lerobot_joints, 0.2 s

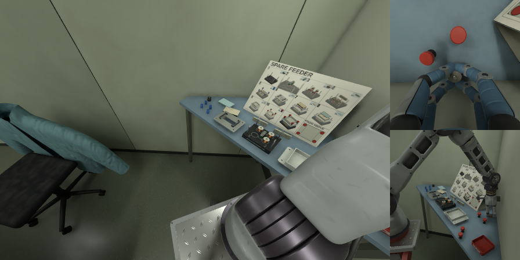R joints 80 37 103 -6 34 -54, 389 -580 37, -4 -11 -99, 93 -36 0, 0, tips 19 -5 146, 18 6 146, -18 5 147, -18 -6 146. Torso joints 355. Base. Camera 307 165 527, 66 -21 -73, -30 -95 0
{"j1.pos": 79.8, "j2.pos": 37.2, "j3.pos": 102.9, "j4.pos": -6.3, "j5.pos": 34.0, "j6.pos": -53.8, "grip.pos": 0, "thumb_x.pos": 18.9, "thumb_y.pos": -5.4, "thumb_z.pos": 146.4, "index_x.pos": 18.4, "index_y.pos": 6.0, "index_z.pos": 146.4, "middle_x.pos": -18.4, "middle_y.pos": 5.2, "middle_z.pos": 146.6, "ring_x.pos": -18.4, "ring_y.pos": -6.1, "ring_z.pos": 146.3, "t1.pos": 355.0, "forward.pos": 0.0, "left.pos": 0.0, "turn_left.pos": 0.0}

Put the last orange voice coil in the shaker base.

{"j1.pos": 79.8, "j2.pos": 35.8, "j3.pos": 102.7, "j4.pos": -6.0, "j5.pos": 35.7, "j6.pos": -54.1, "grip.pos": 0, "thumb_x.pos": 17.9, "thumb_y.pos": 3.0, "thumb_z.pos": 142.7, "index_x.pos": 18.4, "index_y.pos": -6.4, "index_z.pos": 140.6, "middle_x.pos": -18.4, "middle_y.pos": -7.1, "middle_z.pos": 140.6, "ring_x.pos": -18.4, "ring_y.pos": 6.3, "ring_z.pos": 140.4, "t1.pos": 355.1, "forward.pos": 0.0, "left.pos": 0.0, "turn_left.pos": 0.0}
